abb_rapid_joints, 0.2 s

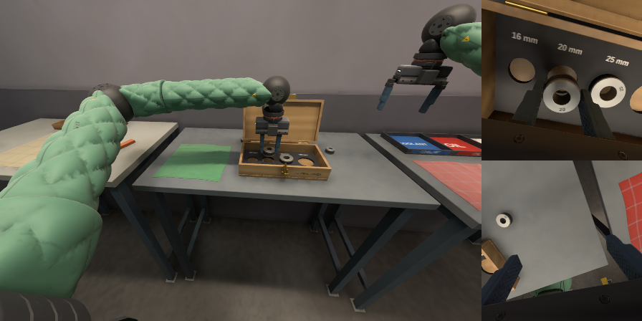R joints 97 48 -70 89 -85 116 -137, 818 -344 220, 0 0 -100, 0 -100 0, 110. L joints 102 37 -90 112 -79 93 -93, 686 66 67, 0 0 -100, 20 -98 0, 44. Torso joints 454. Head 16 34. Camera 148 23 381, 79 23 -57, 28 -96 0
T_ROB_R: MoveAbsJ [97.5,48.0,-69.7,89.0,-85.4,115.5,-137.1], vmax, fine, tool0;
T_ROB_R: g_MoveTo 110.0;
T_ROB_L: MoveAbsJ [102.1,37.3,-90.1,112.2,-78.7,92.7,-93.4], vmax, fine, tool0;
T_ROB_L: g_MoveTo 44.2;
Set_torso [454.0];
Set_head [16.1,34.0];

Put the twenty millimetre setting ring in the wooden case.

T_ROB_L: g_MoveTo 32.2;
Set_head [15.9,34.0];
